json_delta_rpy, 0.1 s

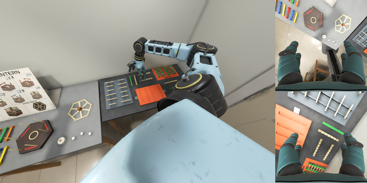R 443 -408 921, 3 12 -99, 100 -9 2, 112, tips 19 -66 131, 19 66 131, -19 66 131, -19 -66 131. L 533 249 1180, 0 0 -100, 0 -100 0, 112, tips 19 66 131, 19 -66 131, -19 -66 131, -19 66 131. Base. Head -47 57. Camera 102 -53 1430, 38 -40 -84, -73 -69 0

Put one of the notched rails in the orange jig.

{"right": {"position": {"x": -12.2, "y": -8.5, "z": 0.0}, "rotation": {"roll": -1.4, "pitch": 0.6, "yaw": -4.3}}, "left": {"position": {"x": -0.1, "y": -0.5, "z": 0.1}}}
